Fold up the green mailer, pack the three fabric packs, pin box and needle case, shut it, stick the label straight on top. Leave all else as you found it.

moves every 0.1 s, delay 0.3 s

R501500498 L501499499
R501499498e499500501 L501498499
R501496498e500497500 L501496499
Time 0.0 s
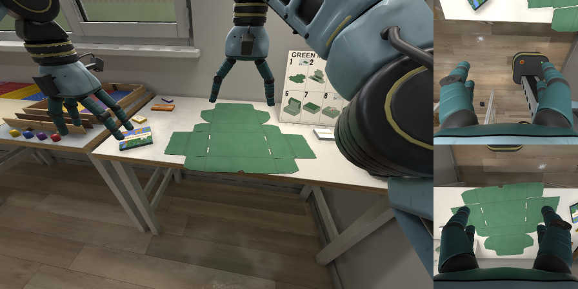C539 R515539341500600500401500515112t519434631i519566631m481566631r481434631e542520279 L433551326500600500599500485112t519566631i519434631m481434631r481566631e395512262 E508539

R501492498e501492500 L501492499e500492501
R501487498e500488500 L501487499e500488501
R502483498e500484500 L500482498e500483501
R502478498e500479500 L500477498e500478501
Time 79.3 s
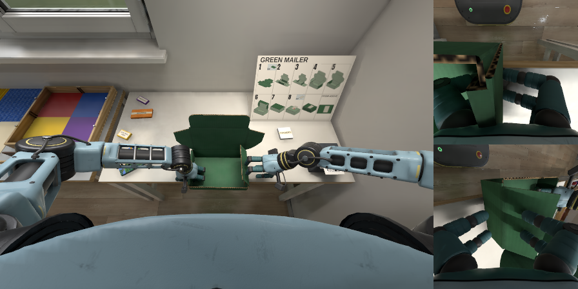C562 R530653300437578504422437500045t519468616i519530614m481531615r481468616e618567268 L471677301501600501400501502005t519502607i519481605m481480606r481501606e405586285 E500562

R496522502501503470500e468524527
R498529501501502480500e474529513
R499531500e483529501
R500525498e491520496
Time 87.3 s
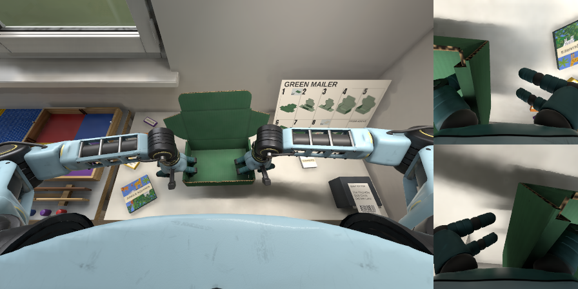C563 R534648300499600502401499483029t519479609i519524609m481521608r481479609e606574281 L466648298501600500400501491050t519525609i519459621m481457622r481525609e393580276 E500562

Ri500486491m500500501 Lm500512494
Ri500485491 Lm500512494
Li500505498m500512494
Ri500483490 Li500505498m500512494
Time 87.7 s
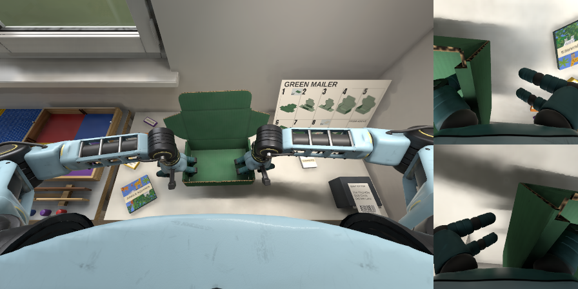C563 R534648300499600502401499483029t519479609i519525609m481521609r481479609e606574281 L466647298501600500400501491047t519525609i519461620m481459621r481525609e393580276 E500562

Lm500512494
Ri500482489 Lm500512494
Ri500482489 Lm500513494
Ri500481488m500499499
Ri500481488
Ri500480488
Lm500514493
Ri500480488
Ri500480487 Li500505498
Li500505499m500514493
hold
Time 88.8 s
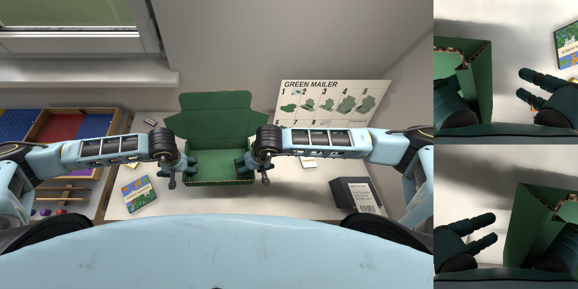C563 R533648300498600502401499484027t519479609i519523610m481521609r481479609e606574281 L466647298501600500400501492046t519525609i519463619m481461620r481525609e393580276 E500562

Ri500479486 Lm500515493
hold
R506503497 L494502500i500506499
R507515497 L494514500
R508529497 L494527500m500516493e500510492
R508539497 L494536500
R506542497i500479485 L493539499
R506542498 L493540499m500517492
R507539499 L493539500
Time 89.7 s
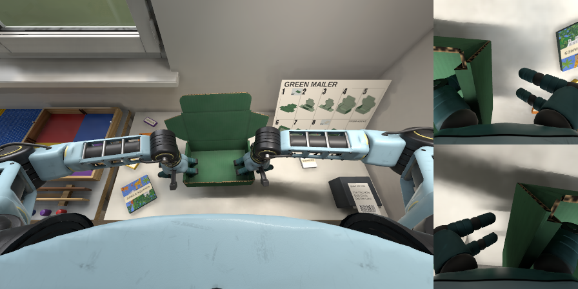C563 R533654300498600502401499484027t519479609i519522610m481521609r481479609e604577281 L466653298501600500400501492046t519525609i519463619m481461620r481525609e395584276 E500562

R507531498e496509498 L494532500
R507523497e497505499 L493524500
R507517497i500481485 L493517501
R508513497 L493513502i500507499m500517492
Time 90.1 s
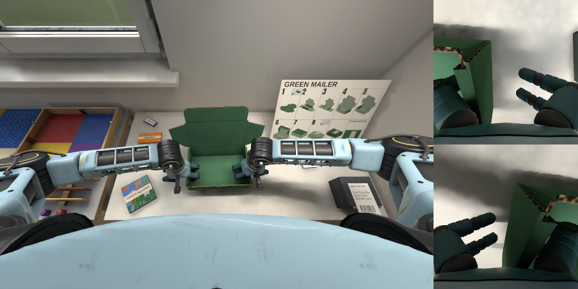C563 R533667301499600502401499484025t519479609i519520609m481521609r481479609e601582280 L467666297501600499400501492046t519525609i519463619m481462619r481525609e397589274 E500562

R508509496 L493509502
L494505501m500517492
R503502497i500482486 L499502501m500517493
R499500498i500483486 L506501501
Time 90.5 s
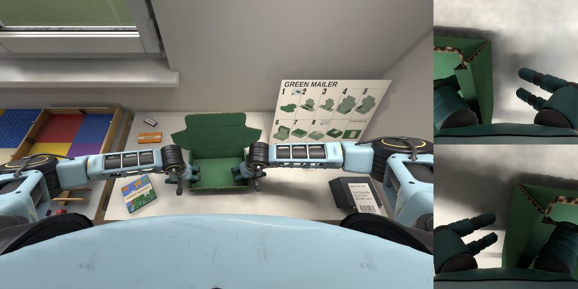C563 R533673301498600502401499484025t519479609i519520609m481521609r481479609e599584280 L467672298501600500400501492046t519525609i519463619m481462619r481525609e399590274 E500562

R499499498 L511500501i500505499
R501499498i500487489 L514498501i500503500
Ri500492493 L511498500i500501500m500512496
Ri500495495 Li500499499m500508498
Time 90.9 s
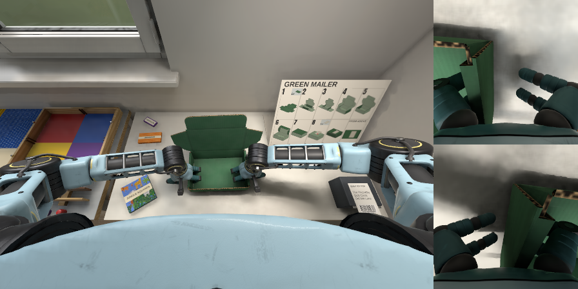C563 R532673301499600502401499484019t519479609i519514605m481521609r481479609e599584281 L468673298501600500400501492042t519525609i519467618m481466617r481525609e401591275 E500562

Ri500498498 Li500497499m500505500
Ri500501499 Lm500502501
Ri500503501 Li500498499m500499502
Ri500504502 Li500504495m500498502
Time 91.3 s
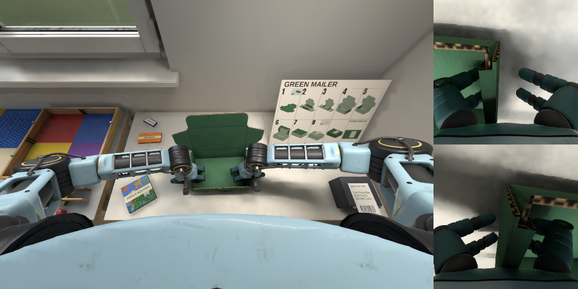C563 R532673300498600502402498483014t519479609i519509602m481521609r481479609e599584281 L472672298501600500400501491040t519525609i519469618m481473615r481525609e403593276 E500562

Ri500505503 Li500506494m500496502
Ri500506504 Li500507494m500495502
Ri500506504 Li500505496m500494502
Rt500491505i500514508m500509505r500491505 Lt500505505i500497502m500489512r500506505
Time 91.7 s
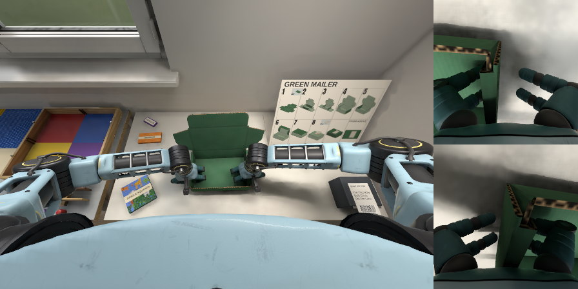C563 R532673300498600502402499482018t519479609i519513604m481521609r481479609e599584281 L472672298501600500400501490040t519525609i519469615m481471617r481525609e403593276 E500562

Rt500491506i500513508 Lm500492506
Lm500498498
Rm500504502r500496502 Lm500500492
Lm500502492
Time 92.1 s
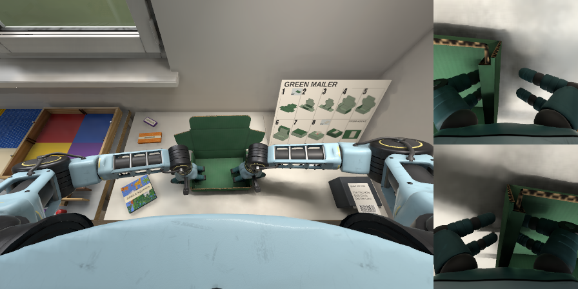C563 R532673300498600501402499482032t519475611i519523610m481524611r481476611e599584281 L472672298501600500400501490039t519528612i519472612m481463624r481527612e402592275 E500562

Lm500506493
Ri500501500 Lm500506495
Lm500504497
hold
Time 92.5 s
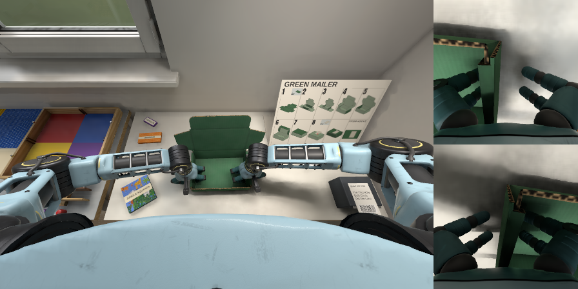C563 R532673300498600501402498482043t519470614i519530614m481530614r481470614e599584280 L472672298501600500400501490044t519530614i519470614m481464618r481530614e403593275 E500562

hold
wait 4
R503486498 L506486499
R505471498 L510472499e501500502
R506455497500499500500 L508454498e497499498
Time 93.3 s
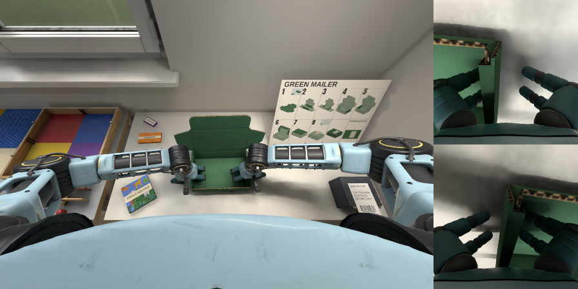C563 R532673300498600501402499482044t519470615i519530614m481530614r481470614e599584281 L472672298501600500400501490044t519530614i519470614m481470614r481530614e403593276 E500562

R507448497500497500500 L499445496500498500500e491498492
R516448496500490499500 L483443496500495500500e481494484
R528453495500482499500 L465450494500492500500e471490474
R543463497500473499500 L447464491500488501500e461485461
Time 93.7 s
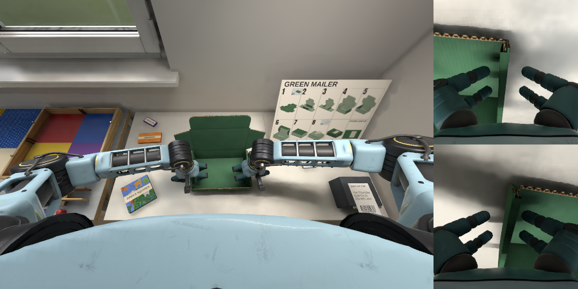C563 R534660299498600502402498481044t519470615i519530614m481530614r481470614e604578280 L474659298501600500401501490044t519530614i519470614m481470614r481530614e401592275 E500562

R555474500500467499500 L435477486500485501500e455476450
R562487507500463499500 L427493483499483502500e454465445
R564497514500462499500 L424504482499482502500e457451447
R565504520500462499500 L423512483499482502500e464442454
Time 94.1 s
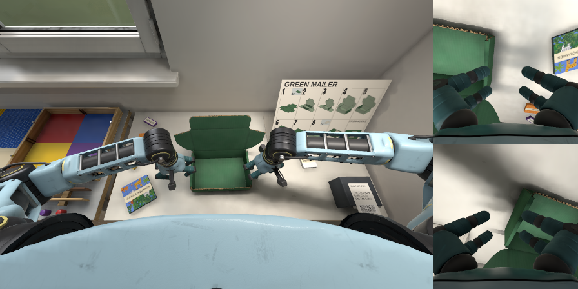C563 R547646299498600502411499455044t519470615i519530614m481530614r481470614e615567271 L459645296502600501403502477044t519530614i519470614m481470614r481530614e389587263 E500562

R564507523500463499500 L425515484500483501500e472436462
R554507520500469498500 L441512488500487501500e482447475
R542505514500476498500 L460508491500492501500e491464487
R532503510501482499500 L475505493500495501500e496478494
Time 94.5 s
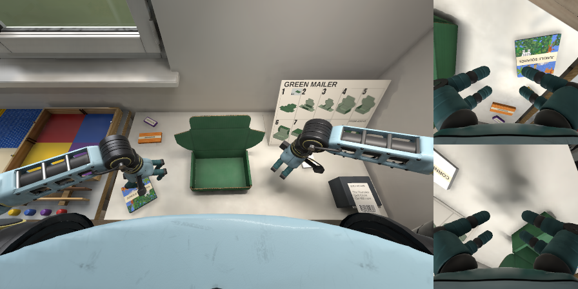C562 R569647305498600501439499421044t519470615i519530614m481530614r481470614e623560260 L433648291501600500410501457044t519530614i519470614m481470614r481530614e375569246 E500562

R528502508501484499500 L483505494500497500500e498491492
R527502508501485499500 L485504494500497500500e500502484
R536504511500479499500 L487503494e500504483
R548507516500472499500 L490501496500498501500e500503488
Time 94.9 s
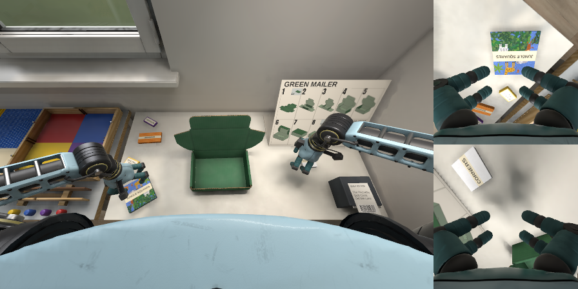C563 R582648309499600500461500408044t519470615i519530614m481530614r481470614e624558255 L421650288501600500414501450044t519530614i519470614m481470614r481530614e373558242 E500562

R552507517500469499500 Le500500496
R547506516501472500500
R532503511501481500500
R516501505
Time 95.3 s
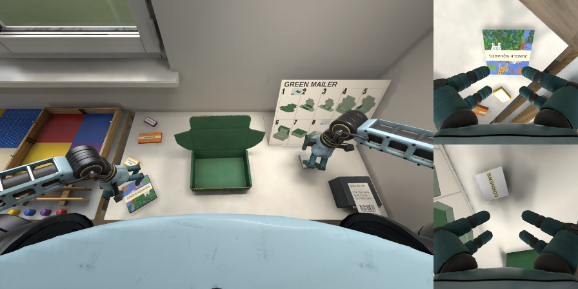C562 R597651314499600500490499401044t519470615i519530614m481530614r481470614e625557254 L418651287501600500415501448044t519530614i519470614m481470614r481530614e373559238 E500562

hold
hold
hold
hold
